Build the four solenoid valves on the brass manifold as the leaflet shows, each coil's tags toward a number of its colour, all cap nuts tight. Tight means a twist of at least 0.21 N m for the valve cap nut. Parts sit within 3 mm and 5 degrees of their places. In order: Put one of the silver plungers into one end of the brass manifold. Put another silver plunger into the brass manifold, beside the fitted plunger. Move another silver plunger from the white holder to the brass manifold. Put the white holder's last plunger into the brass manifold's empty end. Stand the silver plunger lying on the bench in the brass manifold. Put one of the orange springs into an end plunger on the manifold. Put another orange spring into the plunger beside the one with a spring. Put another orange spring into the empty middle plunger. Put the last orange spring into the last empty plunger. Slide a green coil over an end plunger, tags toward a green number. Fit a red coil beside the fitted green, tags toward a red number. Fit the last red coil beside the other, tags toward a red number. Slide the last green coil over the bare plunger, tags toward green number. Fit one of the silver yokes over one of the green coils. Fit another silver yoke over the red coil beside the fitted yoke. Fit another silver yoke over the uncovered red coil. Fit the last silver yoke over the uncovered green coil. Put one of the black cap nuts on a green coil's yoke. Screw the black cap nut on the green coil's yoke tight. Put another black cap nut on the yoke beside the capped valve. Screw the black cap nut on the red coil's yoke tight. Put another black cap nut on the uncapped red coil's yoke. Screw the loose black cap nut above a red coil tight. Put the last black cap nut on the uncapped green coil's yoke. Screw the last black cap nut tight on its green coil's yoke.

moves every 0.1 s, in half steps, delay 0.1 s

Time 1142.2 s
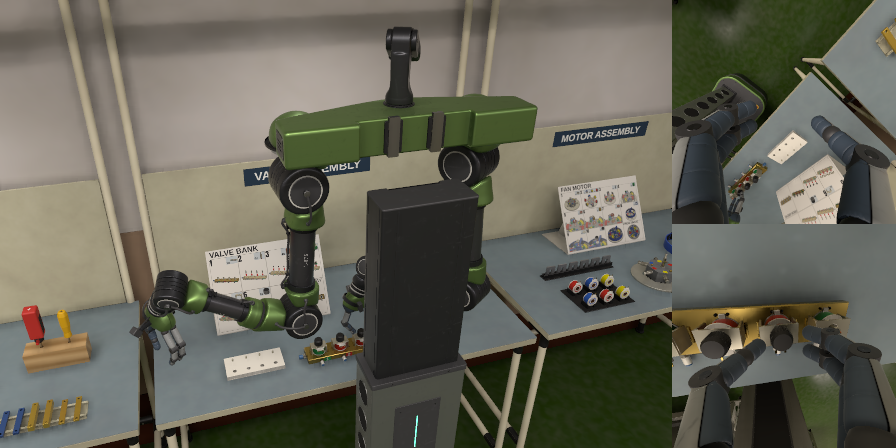C529 R519802619516599506591483537040t500471646i512528646m488528647e590728566 L388746522500600500421500561060t500539645i512462646m488462647e475728539

R582478578498496506500
R602490595495496507500
R612498602497496508500
R612500605497494508500
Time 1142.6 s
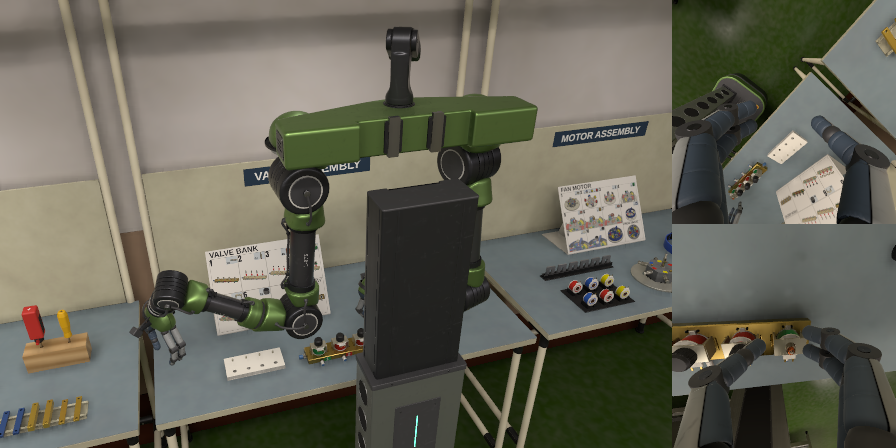C529 R532799632512599505591487539040t500471646i512528646m488528647e588728564 L388746522500600500421500561060t500539645i512462646m488462647e475728539

R613502607497494508500
R611504609497494508500
R612504612497494508500
R610512611497494508500
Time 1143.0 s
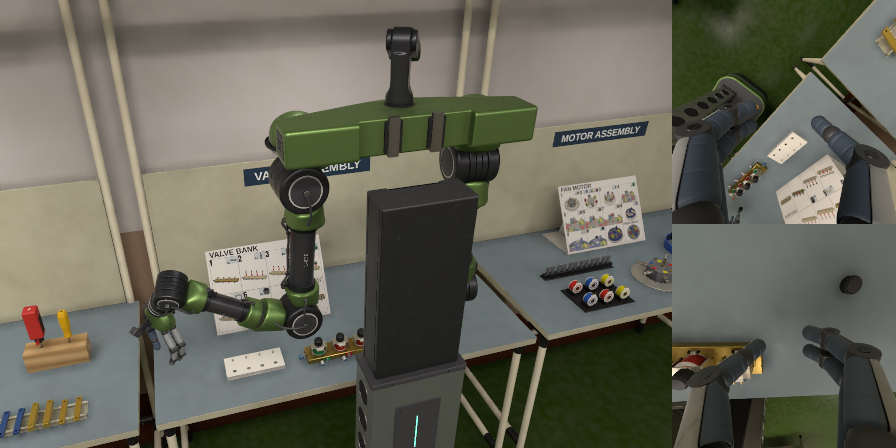C529 R552800651505600503590494542040t500471646i512528646m488528647e583728572 L388746522500600500421500561060t500539645i512462646m488462647e474728539

R605534604495494507500
R591556590497494505500
R563570563498496503500
R536566533
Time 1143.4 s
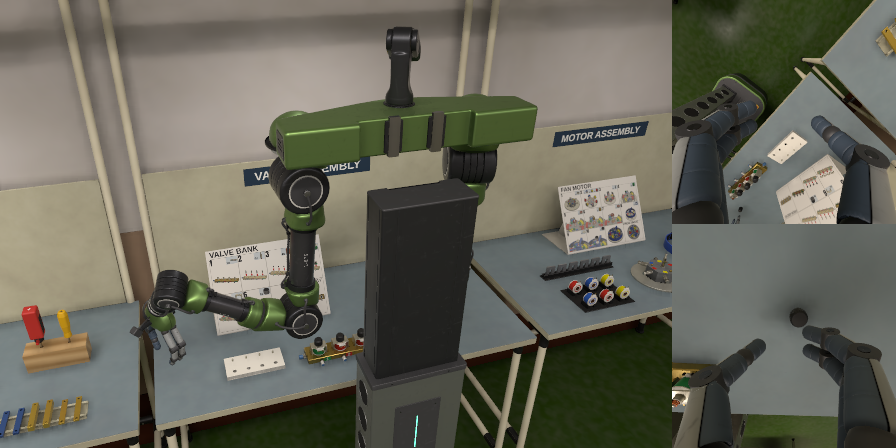C529 R569807669500600500589500546040t500471646i512528646m488528647e582726592 L388746522500600500421500561060t500539645i512462646m488462647e474728539

R515544510500498500500
R504520501
hold
hold
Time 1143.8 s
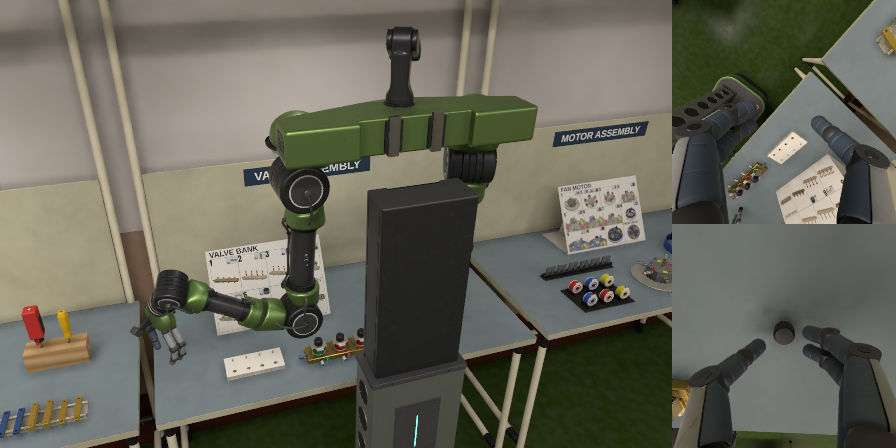C529 R572814672500600500588500547040t500471646i512528646m488528647e584724601 L388746522500600500421500561060t500539645i512462646m488462647e475728539

R500500500
hold
hold
R500512500
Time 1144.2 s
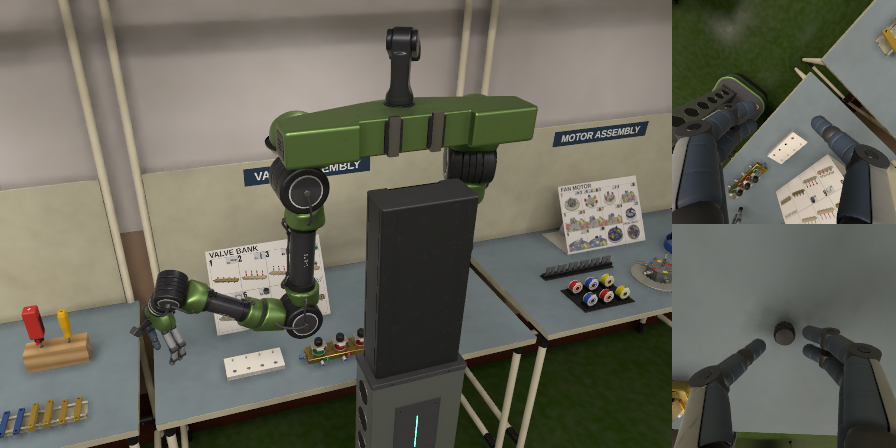C529 R572814672500600500588500547040t500471646i512528646m488528647e584724601 L388746522500600500421500561060t500539645i512462646m488462647e475728539

R498524499
R498528499
R501524498
R503518500
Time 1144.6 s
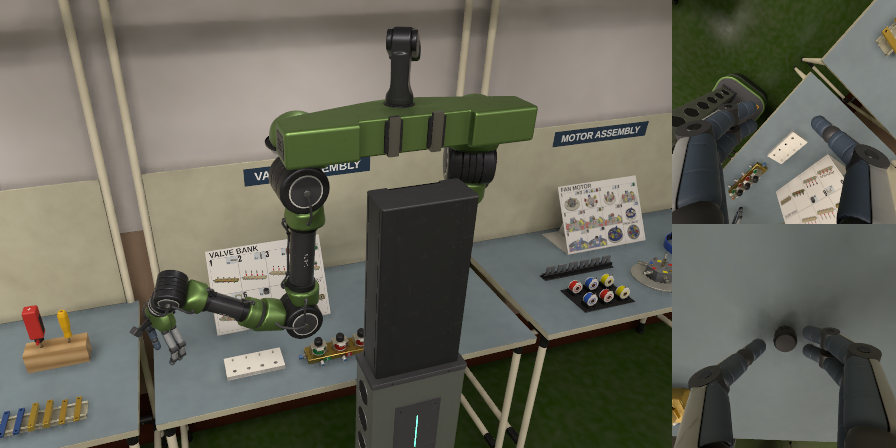C529 R571818672500600500588500547040t500471646i512528646m488528647e584723603 L388746522500600500421500561060t500539645i512462646m488462647e475728539

R503512500
R501506498
hold
hold
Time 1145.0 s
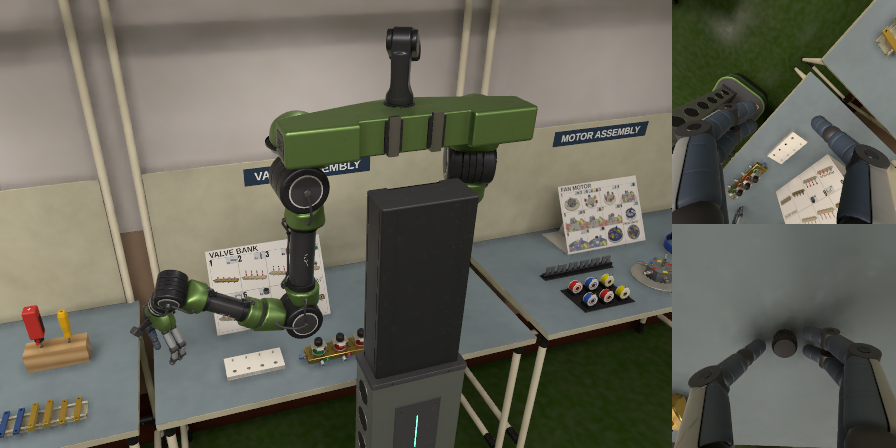C529 R572821672500600500588500547040t500471646i512528646m488528647e584723605 L388746522500600500421500561060t500539645i512462646m488462647e475728539

hold
hold
hold
R500498500
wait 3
Rt500504500i500496500m500496500
Rt500505500i500495500m500495500
Rt500505500m500495500
Rt500505500i500495500m500495500
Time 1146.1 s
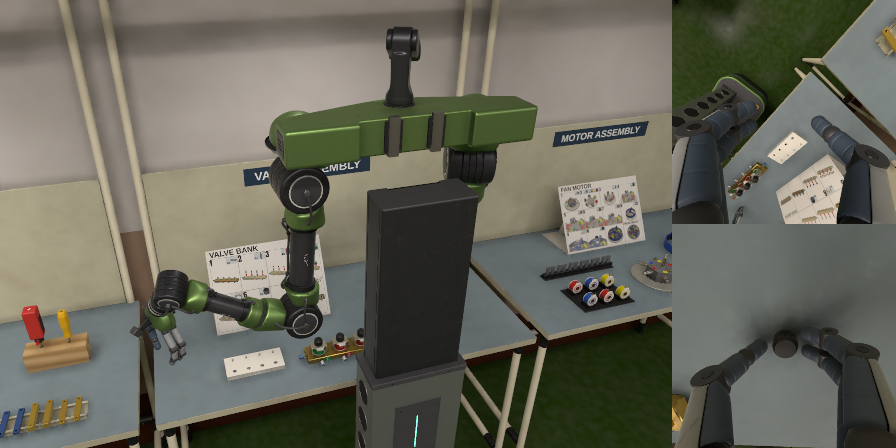C529 R571821672500600500588500547035t500474646i512526646m488526647e584723605 L388746522500600500421500561060t500539645i512462646m488462647e475728539

Rt500505500i500495500m500495500
Rt500505500i500495500m500495500
Rt500505500i500495500m500495500
Rt500502500i500495500m500498500
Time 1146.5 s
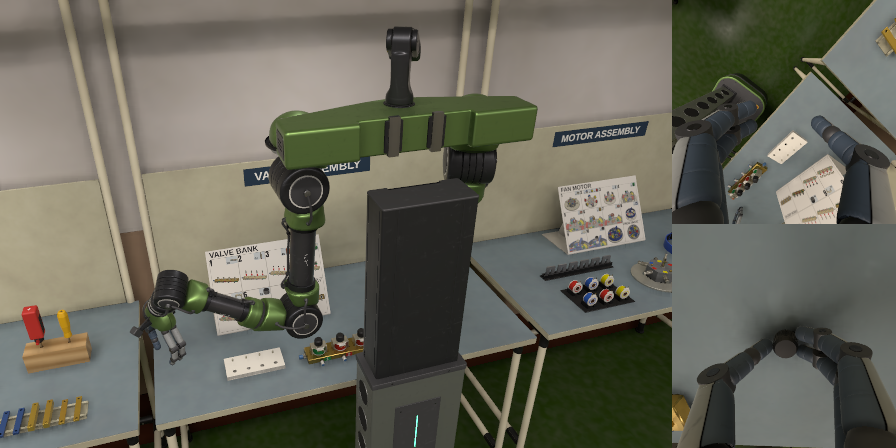C529 R571821672500600500588500547023t500480646i512520646m488520647e584723605 L388746522500600500421500561060t500539645i512462646m488462647e475728539

Rt500499500i500495500m500500499
Rt500508497i500495498m500493498
Rt500517493i500490496m500487496
Rt500518493m500487496
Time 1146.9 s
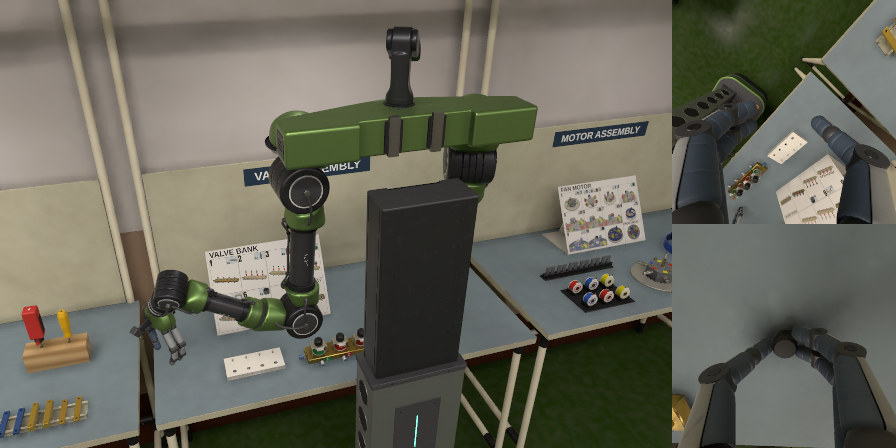C529 R571820672500600500588500547020t500481645i512517647m488519646e584723605 L388746522500600500421500561060t500539645i512462646m488462647e475728539

Rt500515494
Ri500490496
R501498498t500515494i500489496m500486495
R501490498
R500476497502500501500
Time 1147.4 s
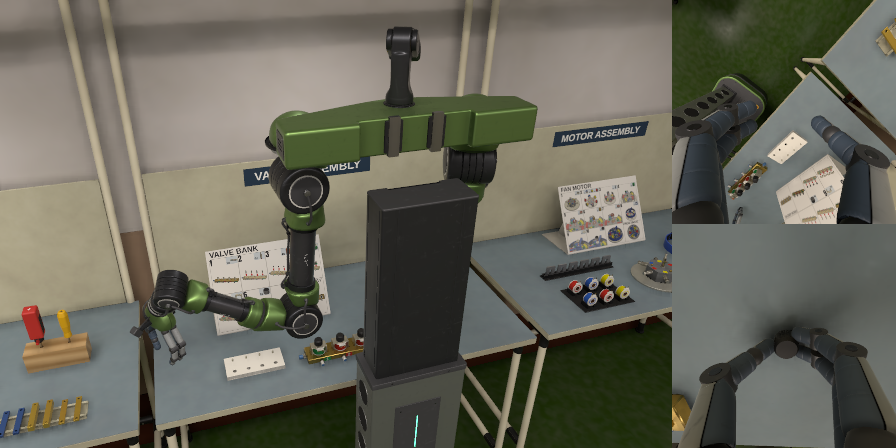C529 R571820672500600500588500547018t500482645i512517646m488519647e584723604 L388746522500600500421500561060t500539645i512462646m488462647e475728539

R496448492503494502500t500516494i500488496m500485495
R489422477505486503500
R474410450508478506500t500517493i500487495m500484494
R457412420510474507500t500519491i500485494m500482493
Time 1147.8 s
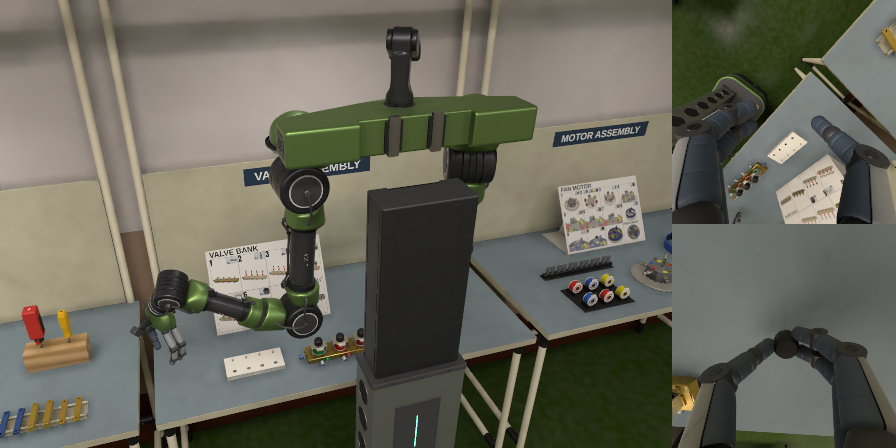C529 R570811670499600502586500551018t500483645i512517646m488519647e583725598 L388746522500600499421500561060t500539645i512462646m488462647e475728539

R437436391513470509500
R427460374512466511500t500519492
R425480368512460514500
R425488368512456514500
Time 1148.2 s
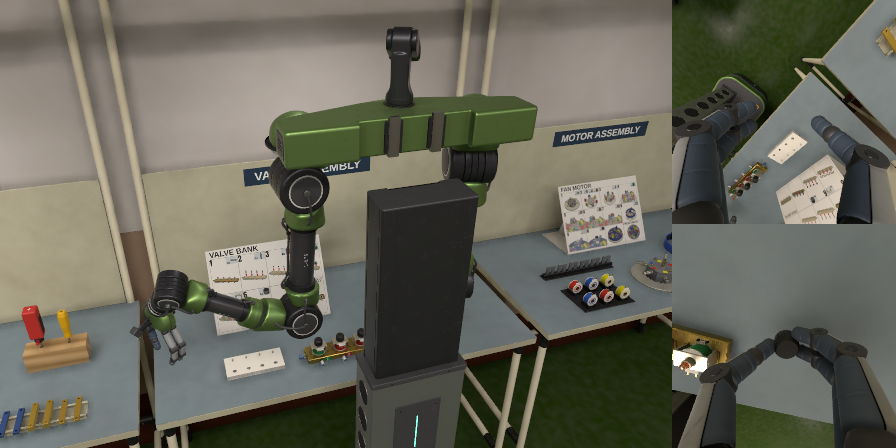C529 R559800652492599509575500566017t500483644i512517646m488519647e582728577 L388746522500600500421500561060t500539645i512462646m488462647e475728539

R425494370510452514500
R426498376508450513500
R438500397505454511500
R455502419503462510500
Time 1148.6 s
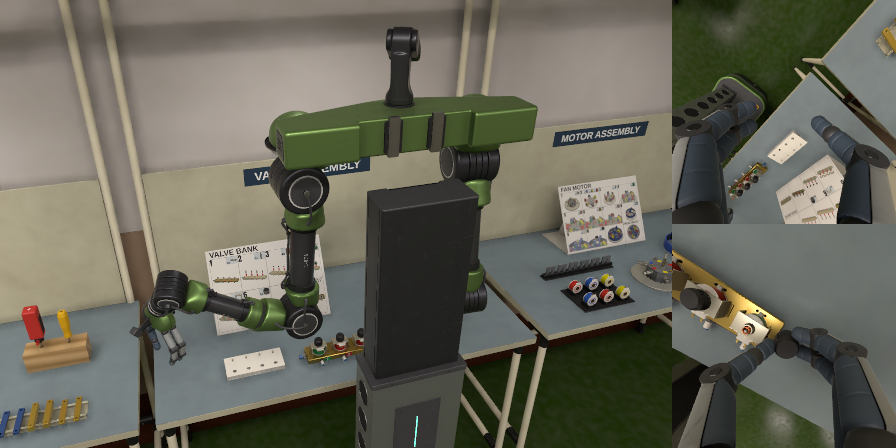C529 R544799627481598512550499587017t500483644i512517646m488519647e587726555 L388746522500600500421500561060t500539645i512462646m488462647e475728539

R473506451501476506500
R490508476
R497506493
R501504498
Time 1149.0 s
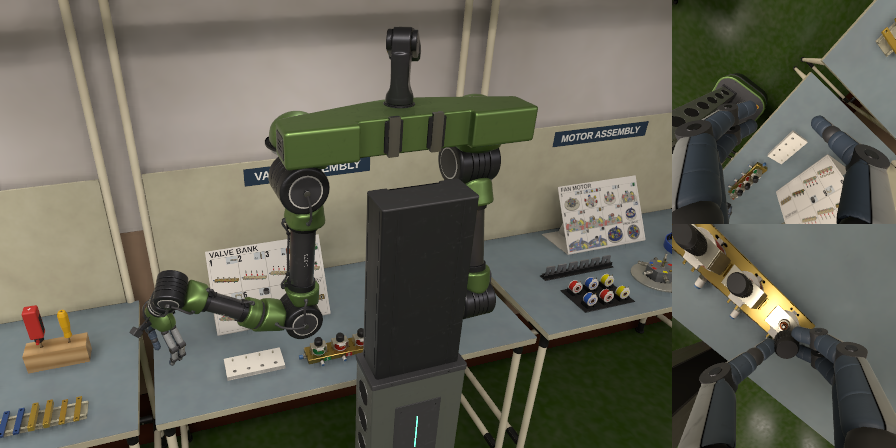C529 R541800621478597510541500591017t500483644i512517646m488519647e590726553 L388746522500600500421500561060t500539645i512462646m488462647e475728539

hold
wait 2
R500502500
R497506500
R495508504503500500500
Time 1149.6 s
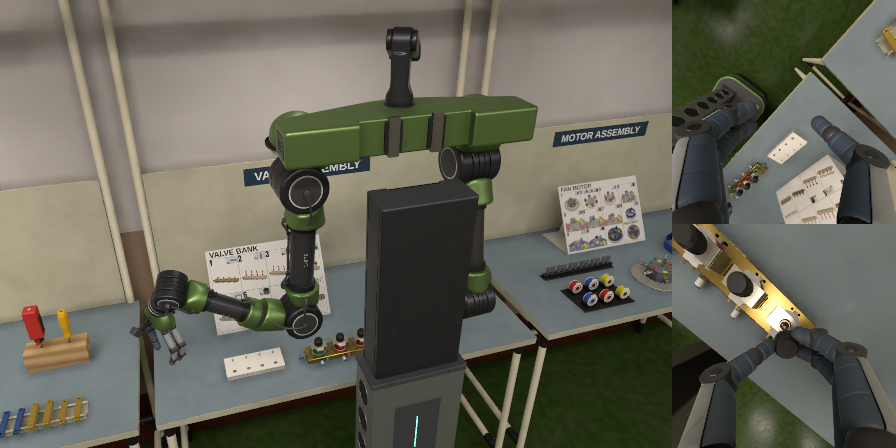C529 R540800621478597510541500591017t500483644i512517646m488519647e590726553 L388746522500600500421500561060t500539645i512462646m488462647e475728539

R492510504
R492510504
R492510501
R493510503501500498500
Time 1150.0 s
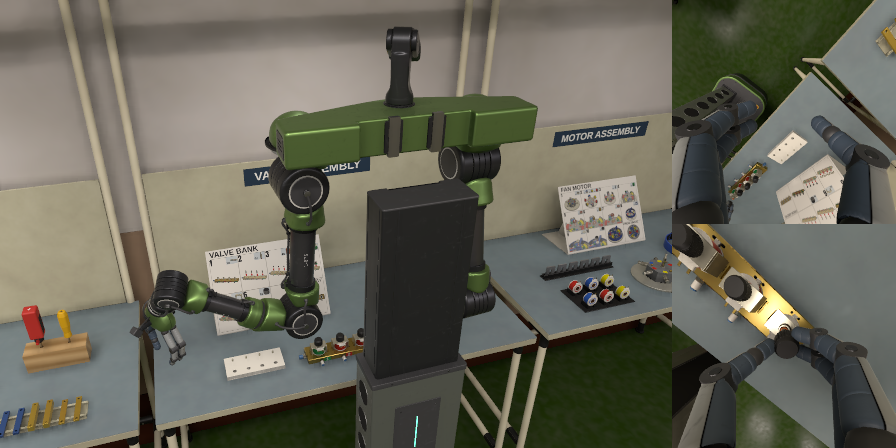C529 R539802622478597511541499591017t500483644i512517646m488519647e590726555 L388746522500600500421500561060t500539645i512462646m488462647e475728539

R493508503
R496510502503500500500
R500510500
R503512500
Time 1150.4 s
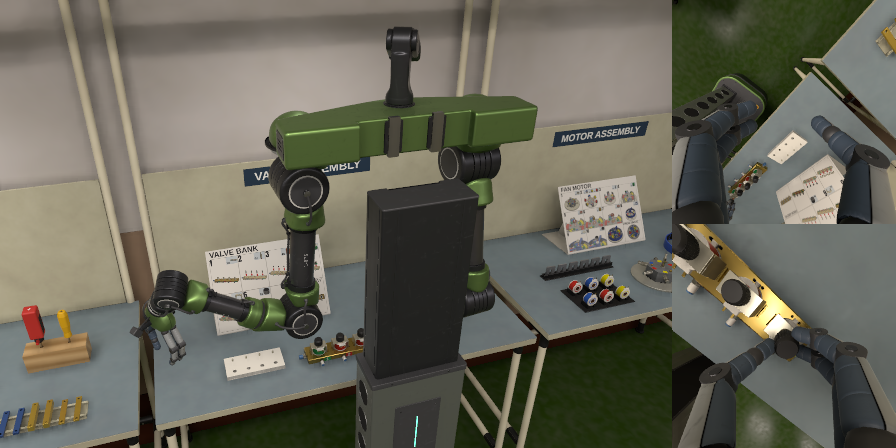C529 R538804622479597512540498591017t500483644i512517646m488519647e590726556 L388746522500600500421500561060t500539645i512462646m488462647e475728539

R503510500
R500508500
R497504500
R496504499498500499500t500518493i500484493m500481492
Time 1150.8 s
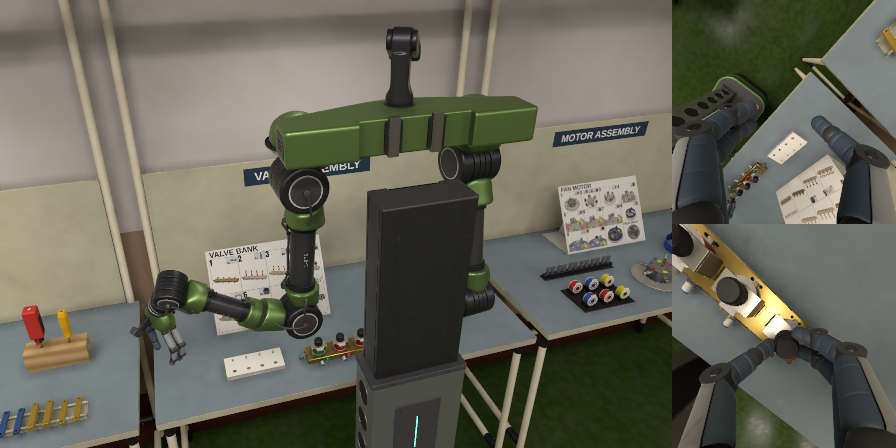C529 R538806622479597512541498591017t500483644i512517646m488519647e590726556 L388746522500600500421500561060t500539645i512462646m488462647e475728539

R494504501500500497500
R493504500497500493500
R494502498495500489500
R494500501492500484500
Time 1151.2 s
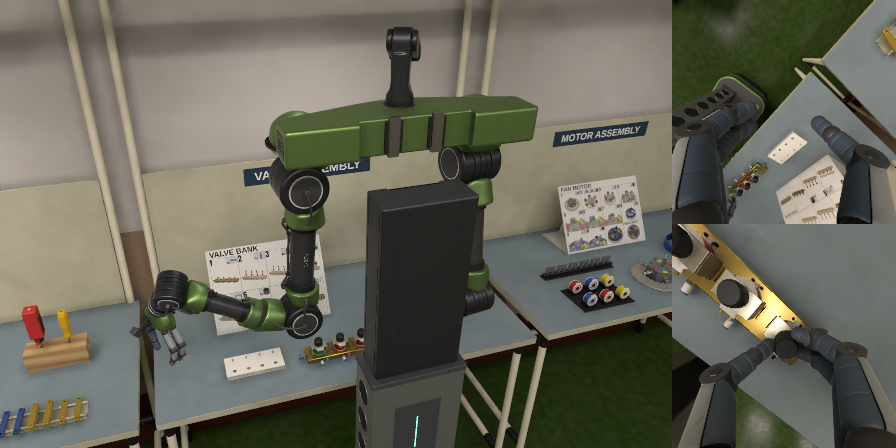C529 R537806622480597511540497591017t500483645i512516646m488518646e590727557 L388746522500600500421500561060t500539645i512462646m488462647e475728539

R496500502490500480500
R496500502491500479500
R497502500491500479500
R500502500493500483500
